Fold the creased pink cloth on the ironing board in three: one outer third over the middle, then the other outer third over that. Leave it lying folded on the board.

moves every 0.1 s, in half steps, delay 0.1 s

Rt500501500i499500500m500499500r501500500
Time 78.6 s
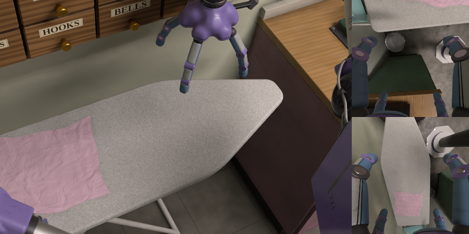C554 R535725459500600500461500408195t500390679i609500679m500609679r391500679 L439761336500600500539500592195t500610679i610500679m500390679r390500679

R504508488500502500500t500512500i488500500m500488500r512500500
R508522469500508503500
R510530455500510503500t500510499i490500499m500490499r510500499
R513532452499510504500t500506499i490500499m500490499r510500499
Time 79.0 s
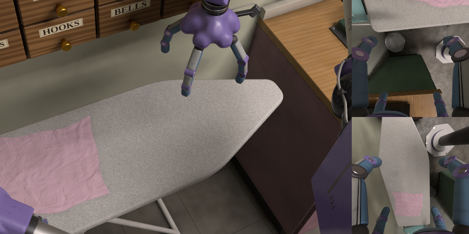C554 R536728454499600500458500409176t500402679i598500679m500598679r402500679 L439761335500600500539500592195t500610679i610500679m500390679r390500679

R512524464t500505500i489500500m500489500r511500500
R503510485499502502500t500505500i488500500m500488500r512500500
Rt500507500i487500500m500487500r513500500
Rt500508500i488500500m500488500r512500500
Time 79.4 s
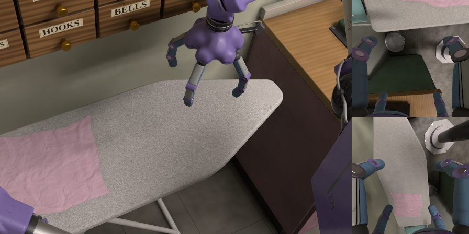C554 R538732449497600501454499411155t500409679i584500679m500584679r416500679 L439761336500600500539500592195t500610679i610500679m500390679r390500679

Rt500509500i488500500m500488500r512500500
R500500500t500509500i488500500m500488500r512500500
Rt500509500i488500500m500488500r512500500
Rt500509500i488500500m500488500r512500500
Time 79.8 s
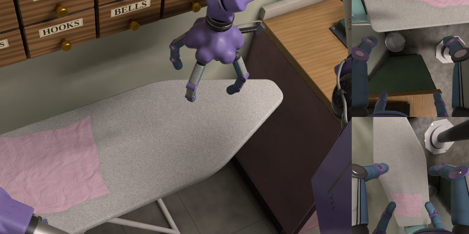C554 R538732449497600500454499411128t500421679i569500679m500569679r431500679 L439761335500600500539500592195t500610679i610500679m500390679r390500679

R498502499500502500500t500509500i488500500m500488500r512500500
R496504499499502502500t500511500i488500500m500488500r512500500
R493506500499504502500t500512500i488500500m500488500r512500500
R487510501498504503500t500512500i488500500m500488500r512500500
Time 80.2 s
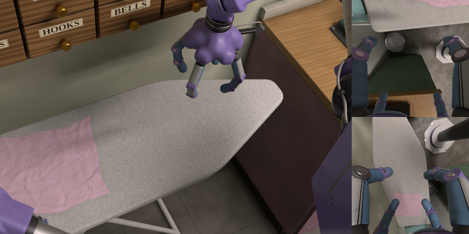C554 R537732448496600500453498412101t500434679i554500679m500554679r446500679 L439761335500600500539500592195t500610679i610500679m500390679r390500679

R484512498498506503500t500512500i488500500m500488500r512500500
R480514497495508506500t500512500i495500500m500495500r505500500
R477516498495510506500t500512500i495500500m500495500r505500500
R474520495494510505500t500512500i497500500m500497500r503500500
